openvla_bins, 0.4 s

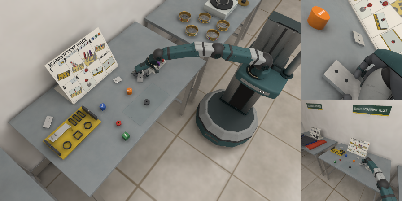R -72 -167 1643, -4 53 84, -100 -2 -3, 22, tips 17 21 107, 17 72 108, 6 44 64. Base. Camera 1301, 5 -53 -85

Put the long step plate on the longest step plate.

129 122 120 128 128 128 19 128 128 128 128 128 128 128 128 128 128 128 128
